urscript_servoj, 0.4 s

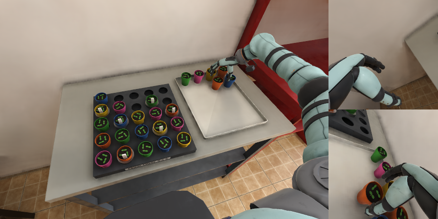R joints 51 65 -42 50 130 -74 -39, 569 -464 81, 0 1 -100, 73 68 1, 68, tips 13 -1 105, 18 79 105, 3 80 106. L joints 40 94 -19 128 100 -97 94, 429 349 263, 0 0 -100, -97 -26 0, 68, tips 13 1 105, 18 -80 106, 3 -80 106. Torso joints 295. Base. Head -18 48. Camera 106 -25 557, 58 -21 -79, -31 -95 2
servoj([0.8894, 1.1294, -0.7273, 0.8814, 2.2715, -1.2915, -0.6839]) # right
rq_move(41) # right
set_thumb([0.013, -0.001, 0.105]) # right
set_index([0.018, 0.079, 0.105]) # right
set_middle([0.003, 0.080, 0.106]) # right
servoj([0.6956, 1.6326, -0.3340, 2.2279, 1.7467, -1.6940, 1.6323]) # left
rq_move(39) # left
set_thumb([0.013, 0.001, 0.105]) # left
set_index([0.018, -0.080, 0.106]) # left
set_middle([0.003, -0.080, 0.106]) # left
set_torso([0.295])
set_base([0.000, 0.000, 0.0000])
set_head([-0.3116, 0.8371])

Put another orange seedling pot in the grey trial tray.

servoj([0.8735, 1.0838, -0.7206, 0.8284, 2.2503, -1.2653, -0.7370]) # right
rq_move(37) # left
set_base([0.000, 0.000, -0.0001])
